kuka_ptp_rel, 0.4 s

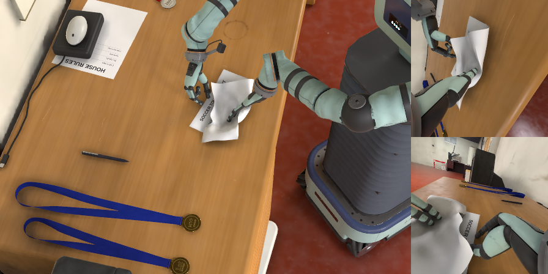R joints 33 58 -37 76 118 -48 -3, 527 -306 765, -14 48 -86, 96 29 0, 7, tips 13 25 104, 13 54 105, 5 36 63. L joints 86 -5 -89 62 78 -89 62, 442 -141 782, 6 54 -84, -65 66 38, 25, tips 47 -87 63, 22 -120 81, 4 -128 86. Torso joints 231. Camera 953 576 2253, -21 -45 -87, -85 52 -6

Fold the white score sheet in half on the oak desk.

R: PTP_REL {A1 0.04, A2 -0.07, A3 0.02, A4 -0.16, A5 0.08, A6 -0.09, A7 -0.09}
R: GRIP(7.4)
R: SET_thumb({thumb_x -1.3, thumb_y -0.6, thumb_z 0.1})
L: PTP_REL {A1 -0.60, A2 1.01, A3 -0.57, A4 1.65, A5 -0.55, A6 0.04, A7 0.85}
L: GRIP(24.9)
L: SET_middle({middle_x 0.4, middle_y -1.4, middle_z -0.5})
